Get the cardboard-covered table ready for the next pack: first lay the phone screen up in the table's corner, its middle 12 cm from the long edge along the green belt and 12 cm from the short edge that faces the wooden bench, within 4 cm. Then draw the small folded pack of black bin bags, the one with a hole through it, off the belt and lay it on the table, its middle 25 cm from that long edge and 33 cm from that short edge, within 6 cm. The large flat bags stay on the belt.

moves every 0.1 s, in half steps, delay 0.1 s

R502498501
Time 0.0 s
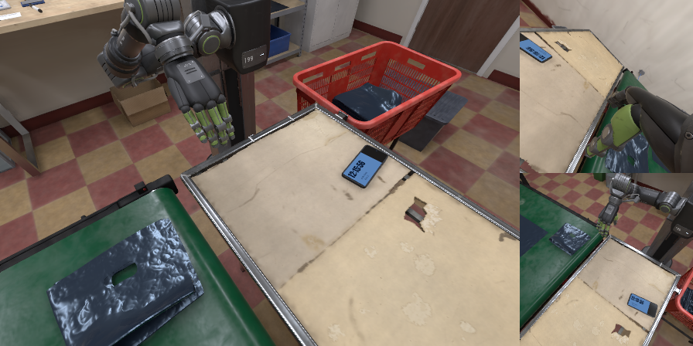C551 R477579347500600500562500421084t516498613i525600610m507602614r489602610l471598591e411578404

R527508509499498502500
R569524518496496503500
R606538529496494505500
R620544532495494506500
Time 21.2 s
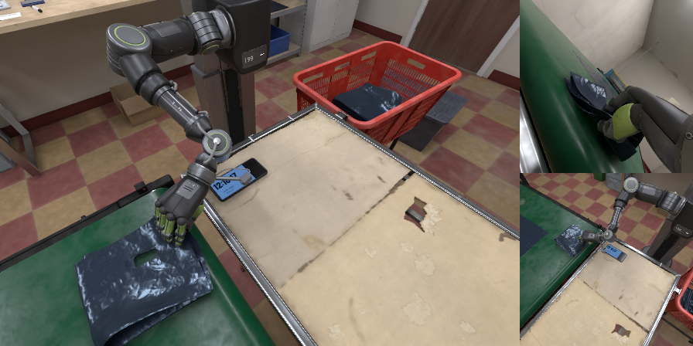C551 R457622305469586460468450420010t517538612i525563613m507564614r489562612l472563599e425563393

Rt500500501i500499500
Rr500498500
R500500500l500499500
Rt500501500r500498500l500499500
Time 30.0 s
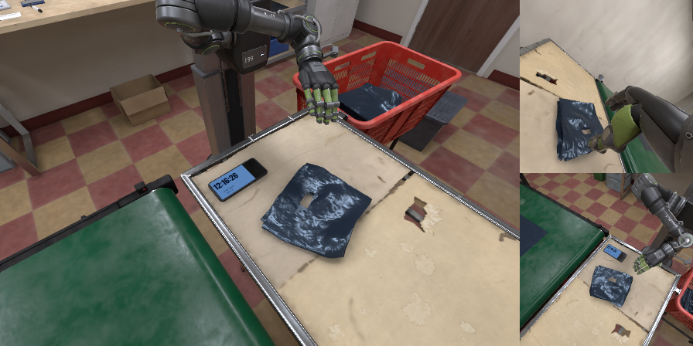C551 R540593373503590457521458412068t516508613i525591612m506592614r489592611l472589595e461539393

hold
hold
hold
hold
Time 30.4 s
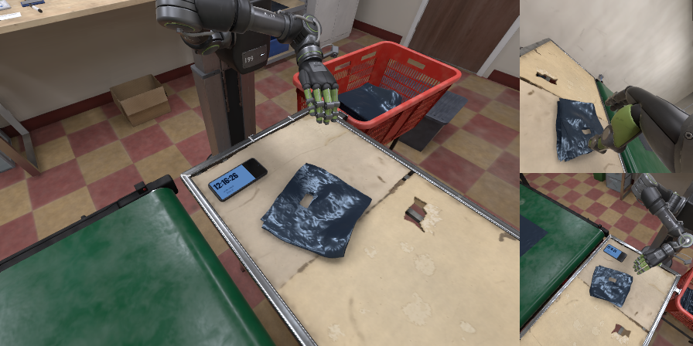C551 R540593373503590457521458412068t516508613i525591612m506592614r489592611l472589595e461539393

hold
hold
hold
hold
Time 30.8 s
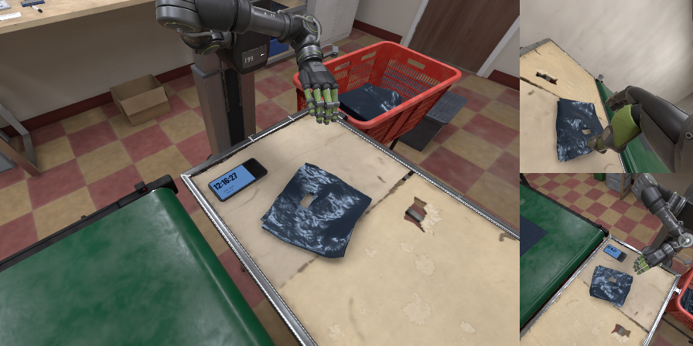C551 R540593373503590457521458412068t516508613i525591612m506592614r489592611l472589595e461539393

hold
hold
hold
hold
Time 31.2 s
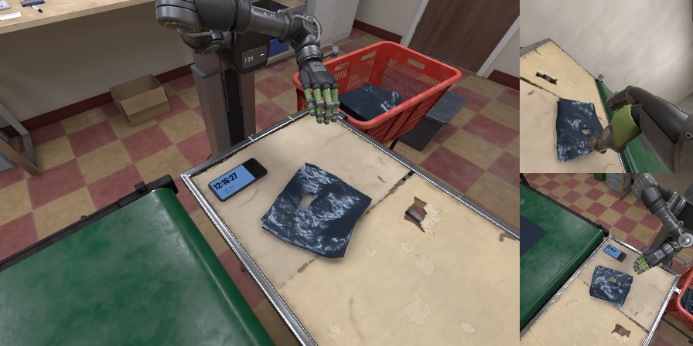C551 R540593373503590457521458412068t516508613i525591612m506592614r489592611l472589595e461539393

hold
hold
hold
hold
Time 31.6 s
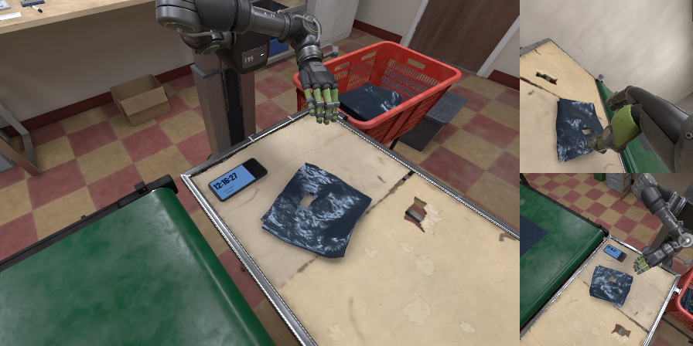C551 R540593373503590457521458412068t516508613i525591612m506592614r489592611l472589595e461539393

hold
hold
hold
hold
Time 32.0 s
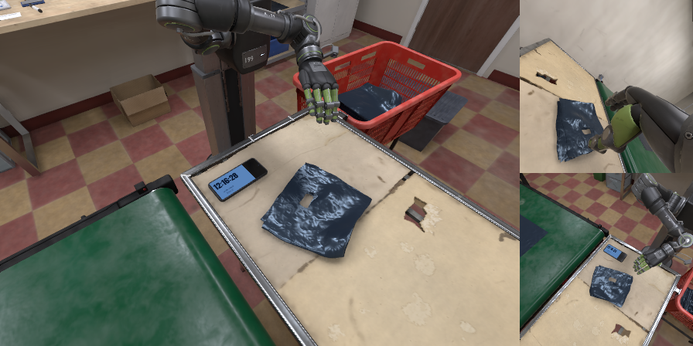C551 R540593373503590457521458412068t516508613i525591612m506592614r489592611l472589595e461539393

done
